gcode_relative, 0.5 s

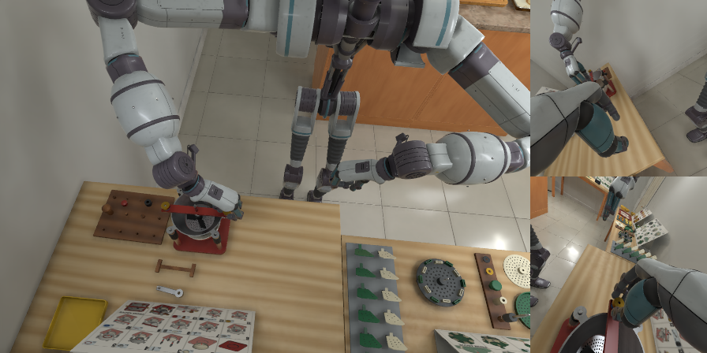R 523 -349 189, -2 0 -100, 24 97 0, 16, tips 20 41 153, 34 76 154, 8 77 154. L 413 23 226, -2 -2 -100, 2 100 -2, 23, tips 21 -28 153, 22 -88 154, 9 -54 93. Base. Camera 916 -216 1113, -50 -2 -87, -9 100 3

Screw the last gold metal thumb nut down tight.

T1 G91 G1 X-0.1 Y0.9 Z-1.1 A-0.3 B0.3 C-28.0 S1.1
T2 G91 G1 X0.0 Y0.0 Z0.0 A0.0 B0.0 C0.0 S23.3
